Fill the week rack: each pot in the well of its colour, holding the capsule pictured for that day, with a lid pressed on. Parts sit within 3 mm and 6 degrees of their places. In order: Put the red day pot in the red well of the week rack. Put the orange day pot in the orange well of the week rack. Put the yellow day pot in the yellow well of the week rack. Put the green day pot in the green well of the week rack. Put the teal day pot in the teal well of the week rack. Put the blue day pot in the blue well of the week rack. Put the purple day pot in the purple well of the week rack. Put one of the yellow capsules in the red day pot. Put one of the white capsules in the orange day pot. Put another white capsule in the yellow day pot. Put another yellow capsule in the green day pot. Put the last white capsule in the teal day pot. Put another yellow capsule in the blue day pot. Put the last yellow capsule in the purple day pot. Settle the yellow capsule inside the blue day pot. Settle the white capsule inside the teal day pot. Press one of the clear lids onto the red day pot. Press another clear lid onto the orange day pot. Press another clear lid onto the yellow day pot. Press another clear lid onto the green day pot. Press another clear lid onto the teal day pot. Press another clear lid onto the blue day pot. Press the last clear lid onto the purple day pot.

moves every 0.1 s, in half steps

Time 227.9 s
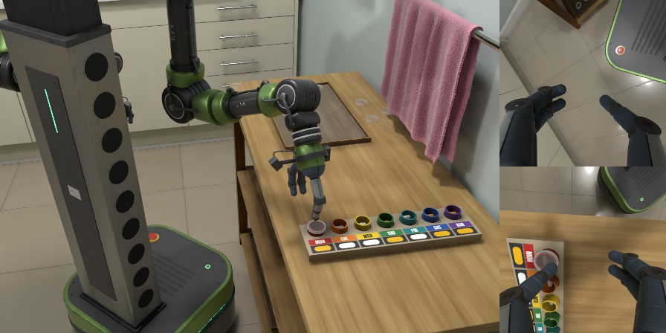C534 R522665464500600500467500595075t500453645i512546646m488546646e452633530 L379698614515594531458535416049t500534646i512467647m488467647e341614538

R489520533
R493522515
R497518506
R500510498
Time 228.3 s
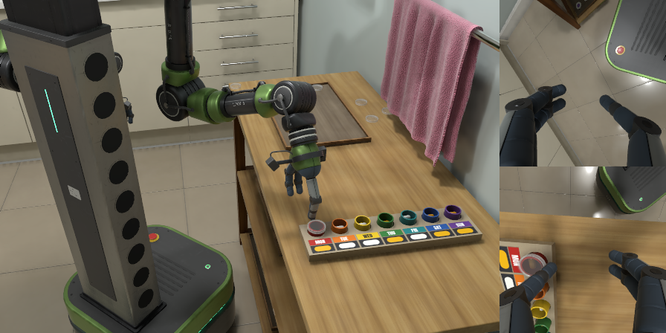C534 R521668467500600500467500595076t500453645i512546647m488546646e448633533 L379698614515594531458535416049t500534646i512467647m488467647e342614538

R501504494
R501498492
R501496492
R501494494
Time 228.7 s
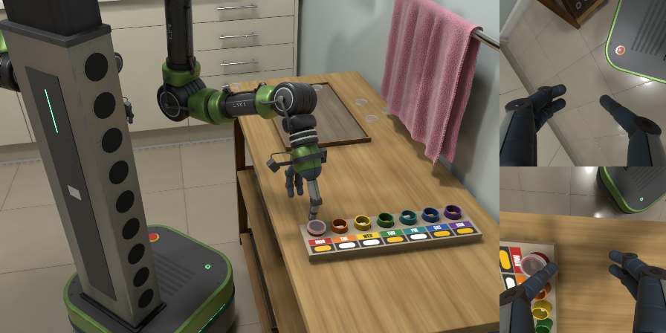C534 R522668466500600500467500595075t500454645i512546647m488546646e449633532 L379698614515594531458535416049t500534646i512467647m488467647e342614538

R501494494
hold
R500494502
R496484524t500498500
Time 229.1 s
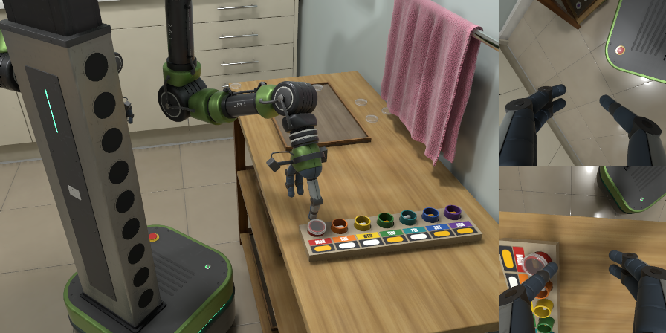C534 R522667466500600500467500595075t500454645i512546647m488546646e449633532 L379698614515594531458535416049t500534646i512467647m488467647e342614538

R495470544
R503468529t500499500
R517472497
R530482464
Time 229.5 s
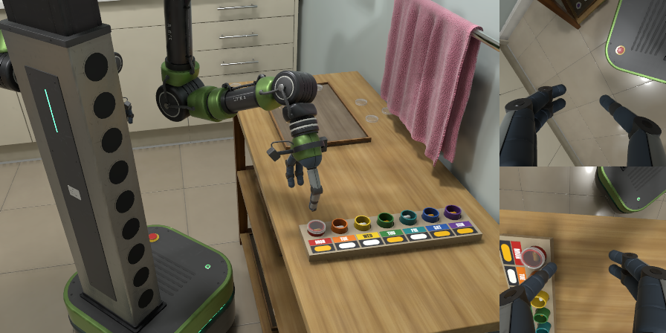C534 R523663469500600500467500595076t500453645i512546647m488546646e448633532 L379698614515594531458535416049t500534646i512467647m488467647e342614538

R537492449
R529496458
R518498475
hold
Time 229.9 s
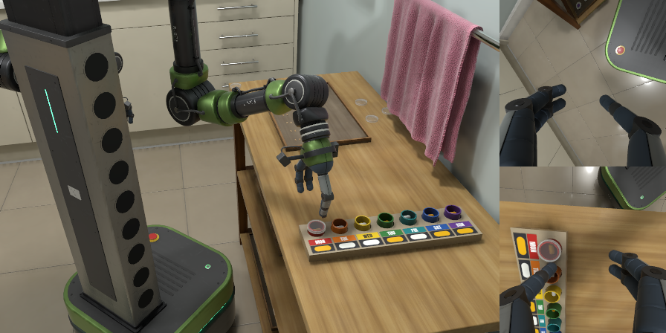C534 R527663463500600500467500595076t500453645i512546647m488546646e455634528 L380698613515594531458535416049t500534646i512467647m488467647e342614538

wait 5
R500500500
hold
hold
R500498514t500504498i500496497m500495497
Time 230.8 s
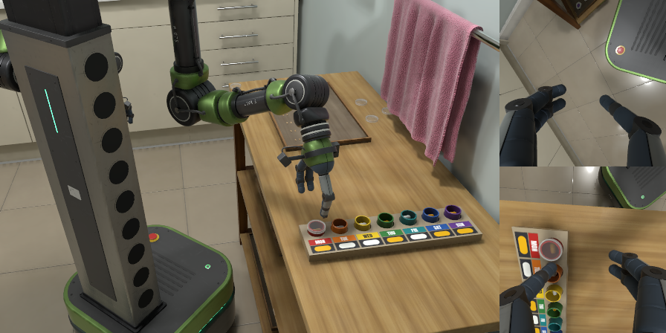C534 R527662462500600500467500595076t500453645i512546647m488546646e456634527 L379698614515594531458535416049t500534646i512467647m488467647e342614538

R501494531500496500500t500512487i500488487m500487487
R500488559500492500500t500514485i500487485m500487485
R503484584500488500500t500510489i500492491m500492491
R509480609500484500500t500504499i500499499m500499499
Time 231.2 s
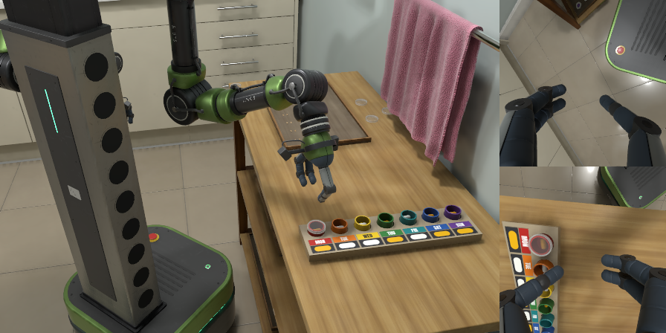C534 R528661469500600500465500594048t500467632i512532633m488532633e453633529 L380698613515594531458535416049t500534646i512467647m488467647e342614538

R515478630500478500500t500501498i500499498m500499498
R525478642500472500500t500503499i500498499m500498499
R533482647502468500500t500509495i500493497m500494497
R539486646502466500500t500500498i500499498m500499498
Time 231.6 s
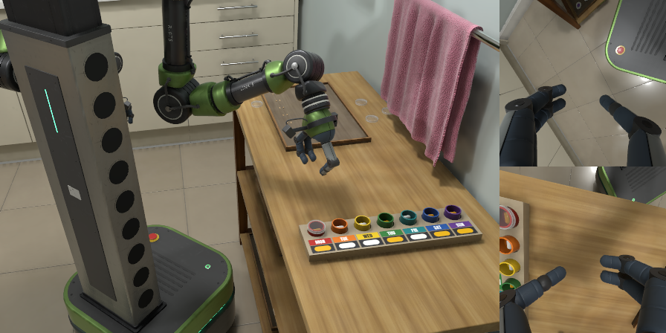C534 R531658489500600499453501588042t500471630i512530632m488530632e446633529 L379698614515594531458535416049t500534646i512467647m488467647e341614538

R545490645504466501500t500498499m500500499
R551492644504466501500m500502500
R555494645504466501500i500501500
R557494645502468500500
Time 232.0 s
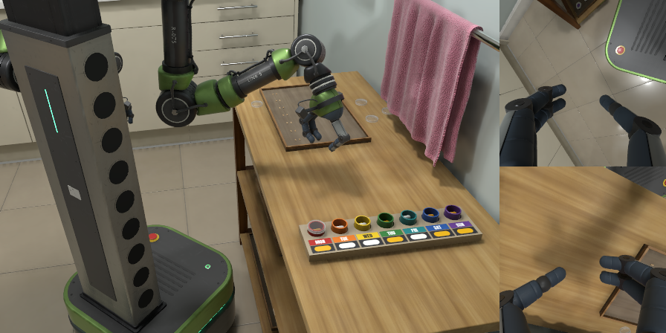C534 R538657511500600499438500579043t500469629i512530630m488530631e448633526 L379698614515594531458535416049t500534646i512467647m488467647e341614538

R559496645502470500500
R561496646502472500500
R562498644504474501500
R562498644504478501500
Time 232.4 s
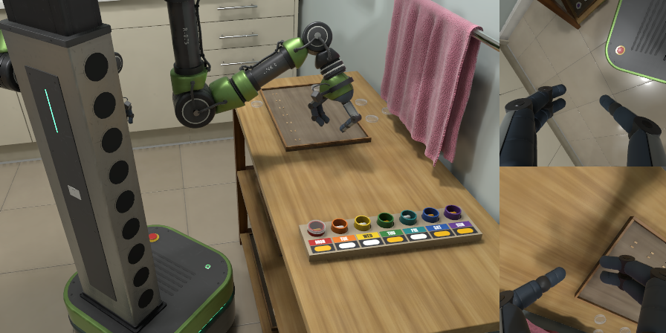C534 R547656532499600499427500568044t500469629i512530630m488530631e458634526 L380698614515594531458535416049t500534646i512467647m488467647e342614538

R562500642504480501500
R562500642502484500500
R562500642502486498500
R562500644502488498500
